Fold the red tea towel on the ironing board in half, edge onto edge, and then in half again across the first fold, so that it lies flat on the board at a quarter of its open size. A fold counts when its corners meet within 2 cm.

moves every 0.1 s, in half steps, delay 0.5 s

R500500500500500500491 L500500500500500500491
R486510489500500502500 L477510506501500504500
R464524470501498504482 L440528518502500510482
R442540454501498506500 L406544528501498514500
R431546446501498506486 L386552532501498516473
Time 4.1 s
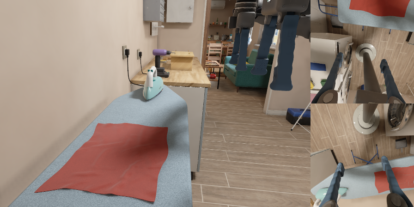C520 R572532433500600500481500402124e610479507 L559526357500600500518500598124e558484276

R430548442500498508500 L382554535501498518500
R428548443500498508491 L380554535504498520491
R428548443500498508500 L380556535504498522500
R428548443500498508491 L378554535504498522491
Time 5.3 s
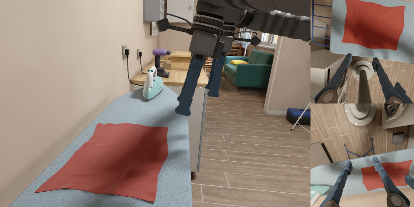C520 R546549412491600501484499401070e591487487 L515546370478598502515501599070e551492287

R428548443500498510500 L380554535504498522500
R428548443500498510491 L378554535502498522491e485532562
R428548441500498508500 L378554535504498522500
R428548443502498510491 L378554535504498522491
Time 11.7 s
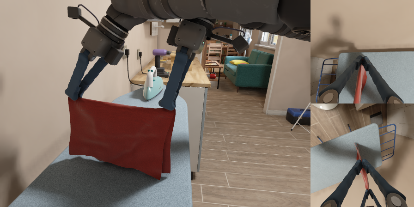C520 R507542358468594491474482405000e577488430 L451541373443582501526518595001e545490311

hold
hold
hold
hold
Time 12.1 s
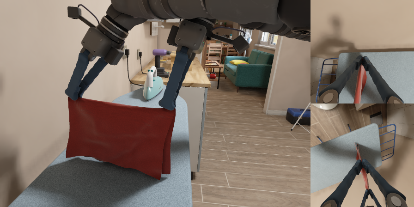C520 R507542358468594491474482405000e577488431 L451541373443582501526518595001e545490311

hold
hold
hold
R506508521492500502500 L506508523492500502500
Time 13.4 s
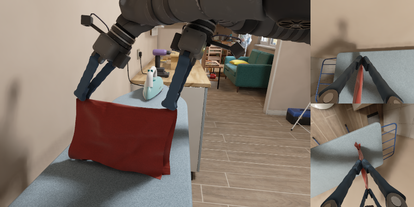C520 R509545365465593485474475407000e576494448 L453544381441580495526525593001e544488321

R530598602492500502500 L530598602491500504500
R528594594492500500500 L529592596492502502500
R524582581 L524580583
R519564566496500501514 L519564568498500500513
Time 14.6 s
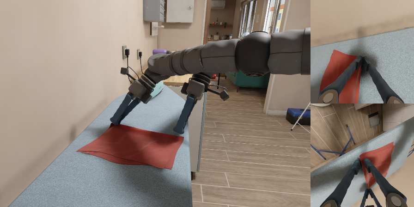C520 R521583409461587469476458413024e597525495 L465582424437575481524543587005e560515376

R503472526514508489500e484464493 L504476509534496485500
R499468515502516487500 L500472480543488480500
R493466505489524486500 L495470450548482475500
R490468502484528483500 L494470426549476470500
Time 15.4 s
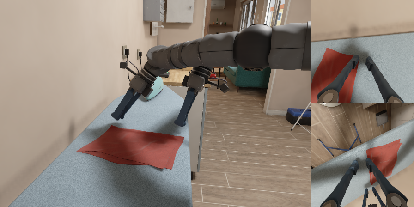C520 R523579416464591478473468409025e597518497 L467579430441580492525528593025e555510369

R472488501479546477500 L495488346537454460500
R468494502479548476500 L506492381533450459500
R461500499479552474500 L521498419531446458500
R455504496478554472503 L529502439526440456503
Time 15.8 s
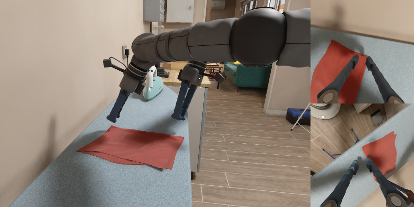C520 R521573417470592475453463420025e596517495 L465574415456589509511495599025e545505344

R444508494478560468500 L536508452524434453500
R435512492477564466500 L541512460519428450500
R429516489479570463500 L546516465515422448500
R422520486479572463500 L549520468510420447500
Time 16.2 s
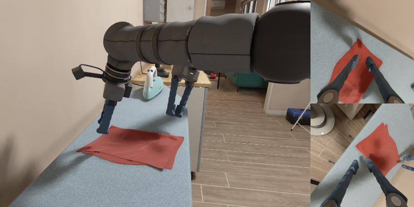C520 R517571417475593471430462439025e594518493 L463571389471594521483474595025e543506319

R420522485481572463500 L550524472506420448500
R418524485483570463500 L550526476501422451500
R433520488486556470500 L542520484498438460500
R458514494493536483500 L527512491497462474500
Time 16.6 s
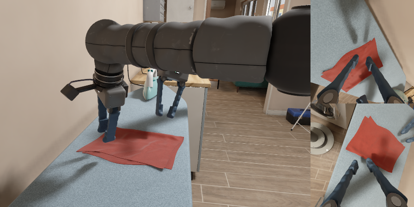C520 R508572416482592467409471470028e589519485 L469572380487595527444471577027e543507312

L511506496500482488500
hold
hold
hold
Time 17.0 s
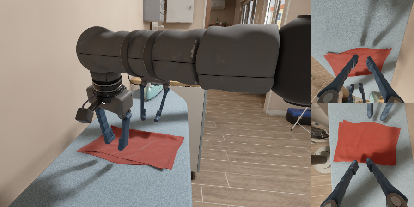C520 R495575414488592462401492511028e581519468 L477575376502596529410489543028e544510309

R505500495 L500502500
R537508472 L496514503
R571514448 L495526505
R590524438 L491536508500502500500
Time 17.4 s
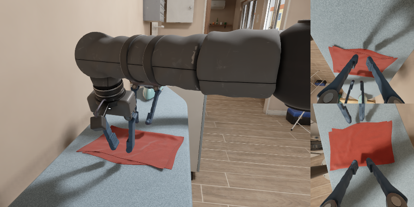C520 R490577413489591460404500527028e579517459 L480577375508595530404500527028e544511309

R586528441500500500500 L491538508
R570532452 L493534505
R550534464 L495528505
R530526476 L497518505
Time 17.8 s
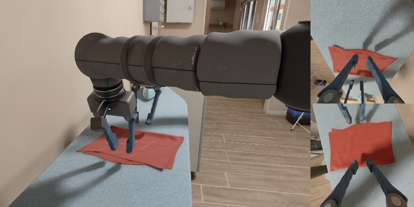C520 R491577412489591461404500527028e579518461 L480577375508595530404500526028e544511309

R514518487 L499510504
R503510493 L498506502
R499506496 L500506502
R500506498 L500506502
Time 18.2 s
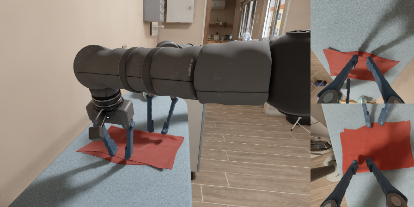C520 R504581404488591461404499527028e584526471 L479583376508595530404500527028e544514313

R500506498 L500508502
R500506498
R500506498
R500506502500498500500 L500506502
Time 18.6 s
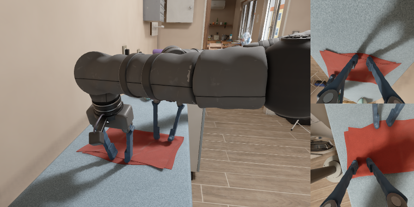C520 R509585400488591461404499527028e585529472 L478586376508595530404500527028e544515314

R503506506500496500500
R506508511500492500500 L500504500
R507508515500490500500
R507510517502490500500
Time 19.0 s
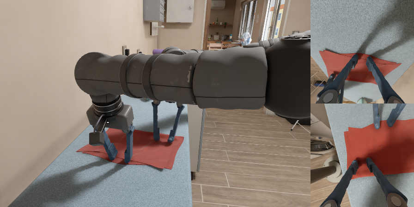C520 R508586399489591461404499527028e585529472 L478586376508595530404500527028e544515314

R507510515502490500500 L500506502
hold
R503512507
hold
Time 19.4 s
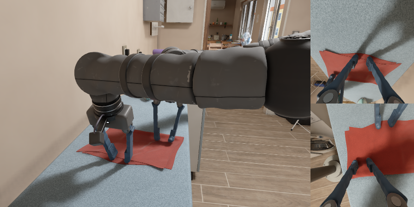C520 R509586400489591460403499524028e585529472 L478586376508595530404500527028e544515314

hold
R502508508
R502504510
R498492513
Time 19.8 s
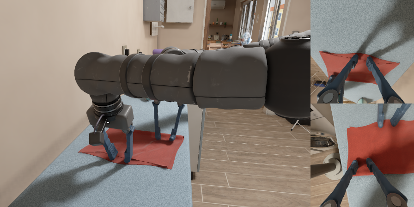C520 R510586401491591460402499520028e585528473 L478586376508595530404500527028e544515314

R490476514500502500500
R468464522500504500500 L502502500
R445458531 L502498500
R430468538500506498500 L506492501
R422478539500508500500 L508484500
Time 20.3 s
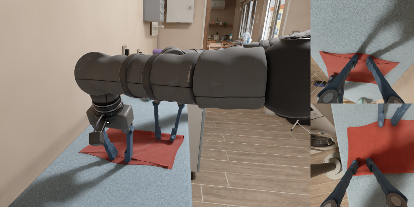C520 R510586402492591460402499519028e585528473 L478586376508595530404500527028e544515314

R426492541500510500500 L510474498
R436500537500510500500 L510470498
R456502527 L508476498
hold
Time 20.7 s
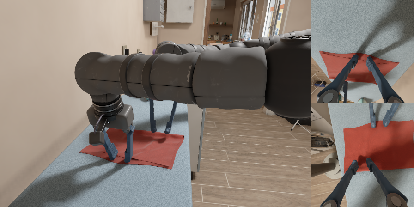C520 R504580406491591460402500521028e584525473 L478586377508595529404500527028e544515314

R491500506502502502500
hold
hold
R500500500
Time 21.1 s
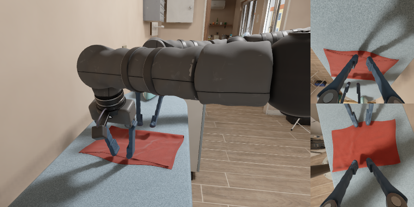C520 R493579412490591460403501526028e580519463 L480582376508595530404500527028e544514311

R500510500500502500500 L500506502
R500526500 L501518504
R502538500 L501528506500500498500
R502540500500502500500 L501530506
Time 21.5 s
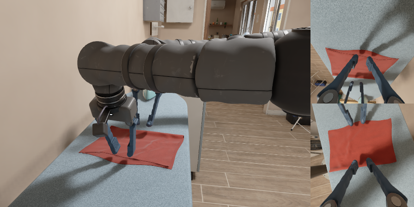C520 R491579413489591461404500527028e579518460 L480581376508595530404500527028e544513310

R500532500 L503524506
R500522498 L503518504
R499514496 L501514504
R499512494 L501512504
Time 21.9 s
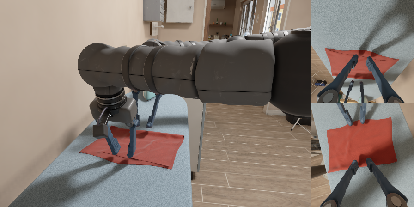C520 R491581413489592461404500527028e579519460 L480582377508595530404500527028e544513311

hold
R499510496
R500510498500500500493 L500510502500500500494
hold
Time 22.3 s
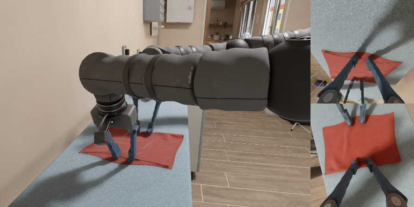C520 R491585413489591461404500528028e579521460 L481586377509595530404500527028e544515312

R500508498 L500510502502500500494
R500508498500500500504
L500508502500500500497
hold
R500508498500500500493 L500510502500502500495
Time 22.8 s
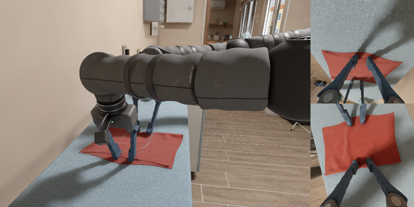C520 R491586413489592462404500528028e579521459 L481586377509595529404500527028e544515312

hold
L502508500500500500497
L500510500
R500508498
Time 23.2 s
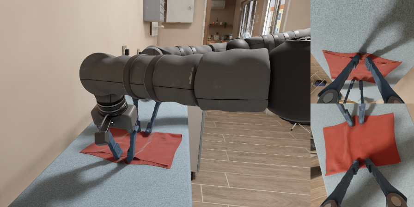C520 R491586413489592462404500528021e579521459 L481586378509595530404500527020e544516312

hold
R500508498500500500494 L500510500500500498496
hold
R500508500
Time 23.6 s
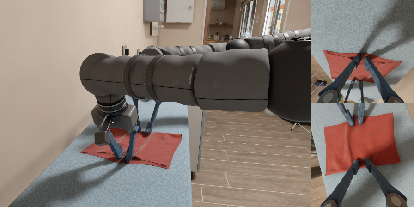C520 R491586413489592462404500528015e579521459 L481586378509595530404500527012e544516312

L502510500
R500510500
hold
R500510498500500500495 L500510500500500500495
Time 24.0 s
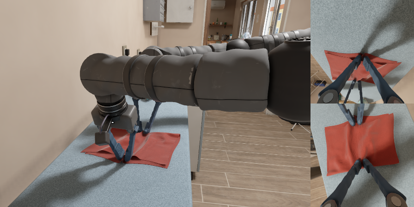C520 R491586413489592462404500528007e579521459 L481586378509595530404500527007e544516312

hold
L502512500
R500510500
L502510500
hold
R500510500
hold
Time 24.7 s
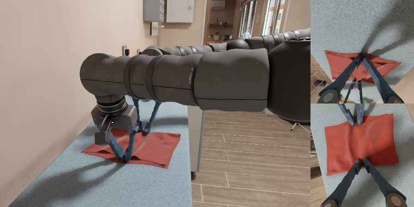C520 R491586413488592462404500528007e579522459 L481586378509595530404500527007e544516313

L500512500
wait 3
R496472503 L498472500
R493434503 L494434503
R487402505500500502500 L489400504500502502500
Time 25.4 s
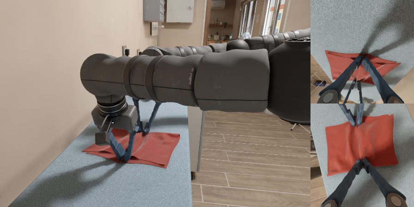C520 R491586412488592462404500528002e579522459 L481587378508595530404500527001e544516312

R485388505501500506500 L485388505503502506500
R475392507503500518500 L475392507505502517500
R467398510505498528500 L465398509509500527500
R458402512510498541500 L458402512512500541500
R452412515513498546500 L452410513513502548500
